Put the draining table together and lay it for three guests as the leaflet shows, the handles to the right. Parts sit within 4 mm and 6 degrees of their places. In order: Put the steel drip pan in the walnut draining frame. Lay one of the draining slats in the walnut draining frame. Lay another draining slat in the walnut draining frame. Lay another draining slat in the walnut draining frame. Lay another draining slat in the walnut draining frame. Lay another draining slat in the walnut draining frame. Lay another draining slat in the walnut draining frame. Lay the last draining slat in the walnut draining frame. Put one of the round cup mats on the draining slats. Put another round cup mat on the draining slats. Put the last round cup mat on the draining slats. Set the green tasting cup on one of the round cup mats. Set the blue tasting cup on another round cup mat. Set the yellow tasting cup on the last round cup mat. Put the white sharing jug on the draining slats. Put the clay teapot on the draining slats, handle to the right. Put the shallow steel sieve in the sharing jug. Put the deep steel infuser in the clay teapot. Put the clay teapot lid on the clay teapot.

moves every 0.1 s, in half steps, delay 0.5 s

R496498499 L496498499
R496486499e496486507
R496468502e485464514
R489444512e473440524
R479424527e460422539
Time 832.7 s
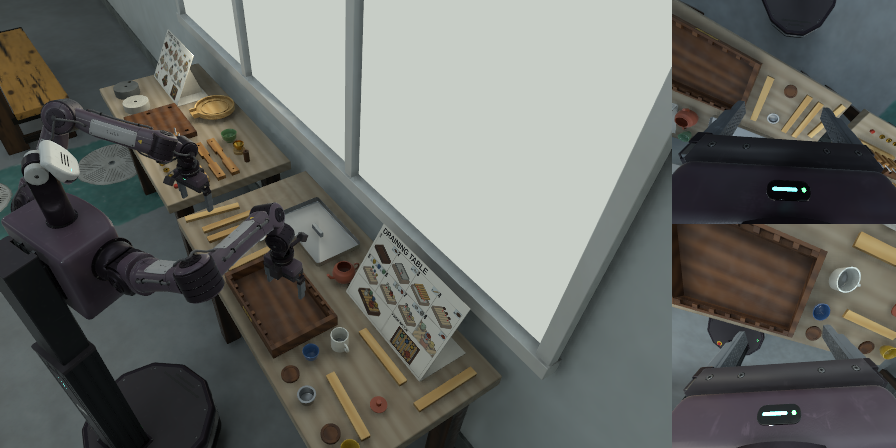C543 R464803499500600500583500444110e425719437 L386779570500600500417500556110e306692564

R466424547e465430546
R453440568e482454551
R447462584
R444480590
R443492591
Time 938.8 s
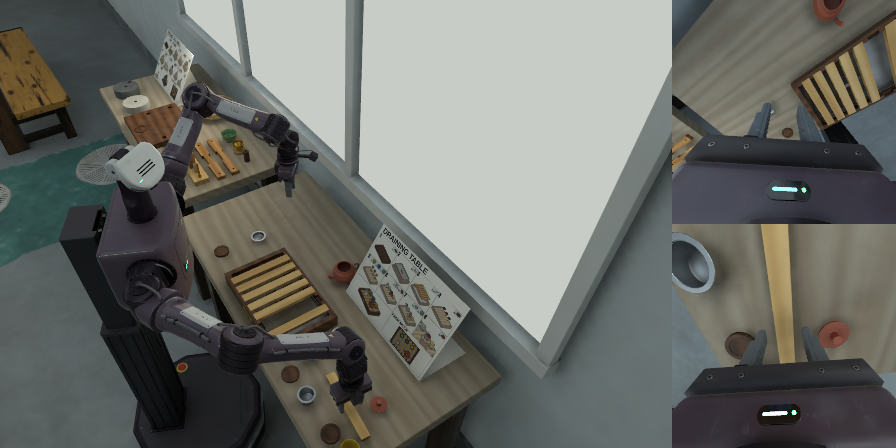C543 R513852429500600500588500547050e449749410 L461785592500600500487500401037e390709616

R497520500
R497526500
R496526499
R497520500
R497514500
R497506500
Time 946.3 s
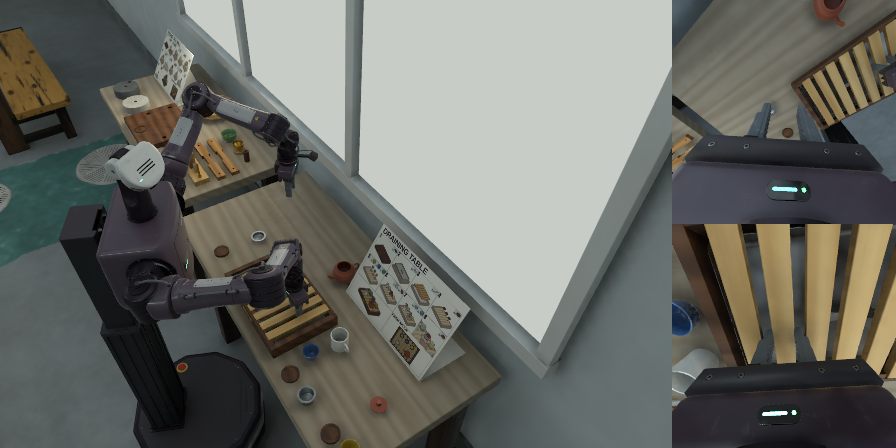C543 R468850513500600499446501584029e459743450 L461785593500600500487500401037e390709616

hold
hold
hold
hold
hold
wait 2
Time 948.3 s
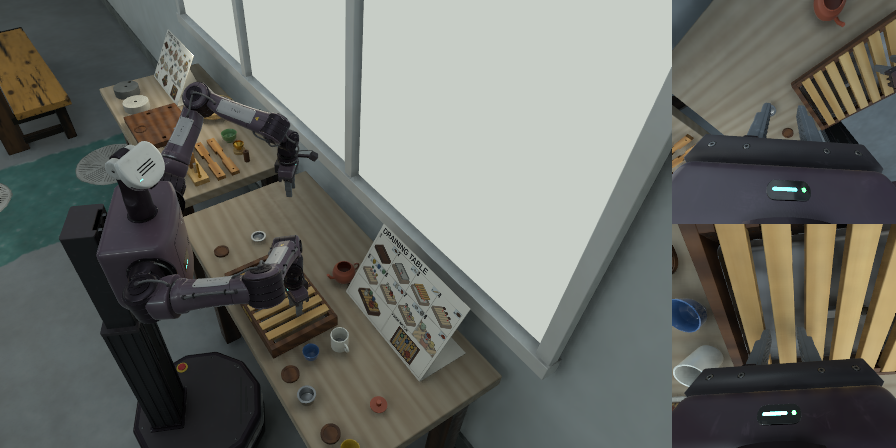C543 R468845512499600499446500584037e458741449 L461785593500600500487500401037e390709616

R494506383500540500500
R495514388500538500500
R496526405500534500500
R495536424500526500500e466534445
R496536451499516499500e481532470
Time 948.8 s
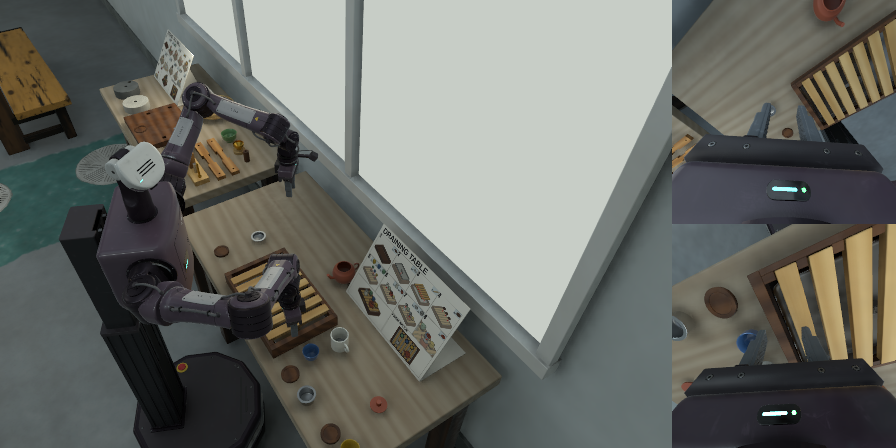C543 R467841486500600500475500597057e454737425 L461785592500600500487500401037e390709615

R498530475499508499500
R499522492
R499514499500502500500
hold
hold
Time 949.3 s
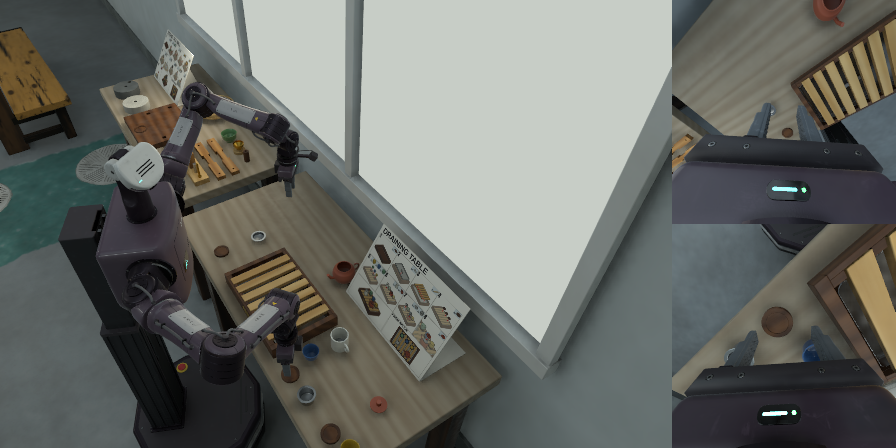C543 R466848461500600501505499600077e441743401 L461785592500600500487500401037e390709616

hold
hold
hold
R499500501
hold
hold
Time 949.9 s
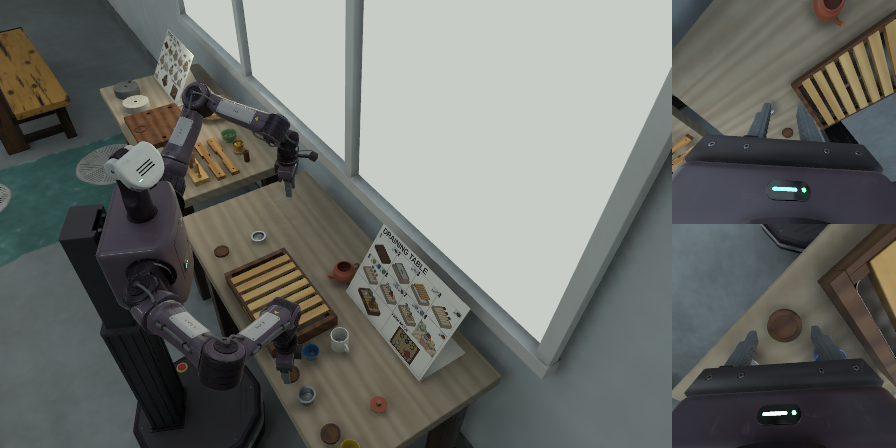C543 R466852459500600500508500600077e441746399 L461785592500600500487500401037e390708616

R497498500
hold
R499500499
R499508499
R497518500e506516505
R497524500e506524505
R497526500e506528505
R499520499
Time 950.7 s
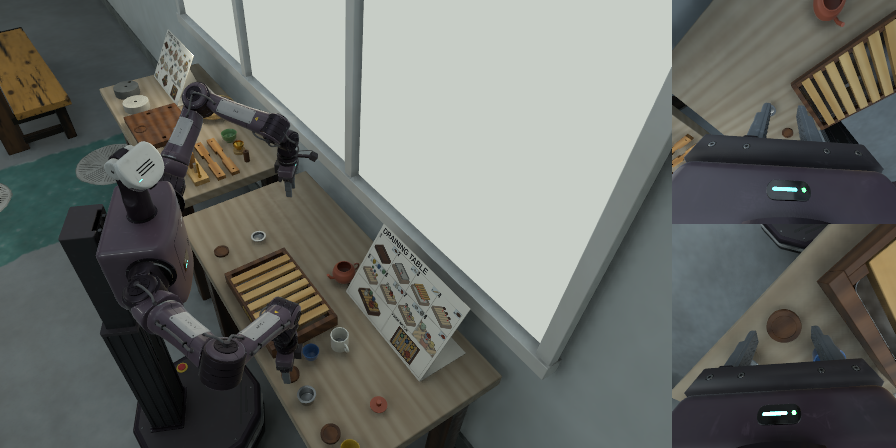C543 R466852459500600500508500600077e441746400 L461785592500600500487500401037e390708616

R499514499
hold
R497502500
R497500500500500500474
hold
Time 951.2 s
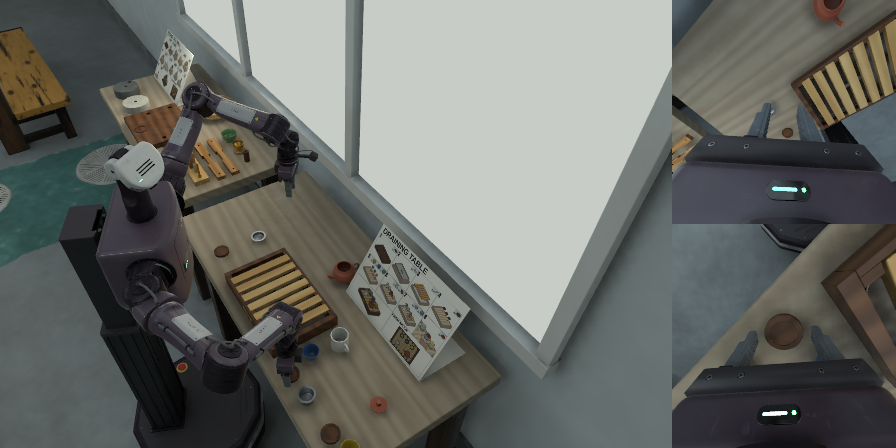C543 R466858459500600500508500600077e441751400 L461785592500600500487500401037e390708616

hold
hold
hold
hold
hold
hold
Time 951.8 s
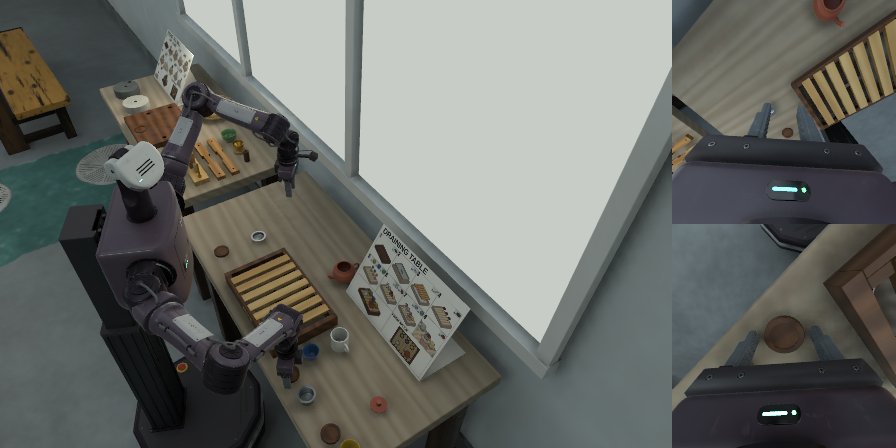C543 R466860459500600500508500600077e442752400 L461785592500600500487500401037e390708616

R499498499500500500492
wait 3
R499476504
R498450511
R497430537500504500500
R497422564500506500500
R497432591497508500500e547468568
